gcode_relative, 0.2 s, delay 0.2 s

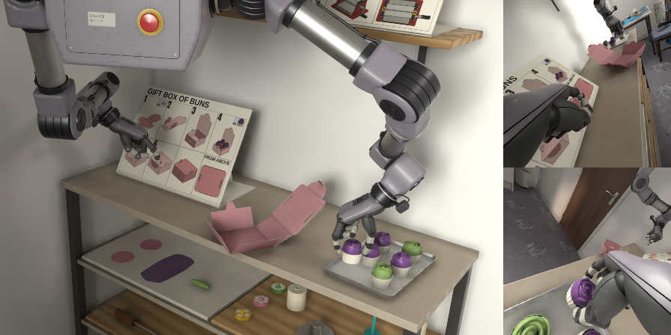R 143 -466 68, 0 -1 -100, 1 100 -1, 29, tips 15 15 124, 23 74 125, 5 44 69, -12 41 61, -27 39 55. L 461 141 116, -2 -13 -99, -16 98 -12, 0, tips 33 -78 95, 26 -110 121, 5 -40 63, -11 -38 58, -27 -36 55. Base. Camera -1162 -341 764, 93 9 -36, 11 -99 4

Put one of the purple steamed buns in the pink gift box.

T1 G91 G1 X19.2 Y44.9 Z0.0 A0.1 B-0.3 C-2.0 S13.9
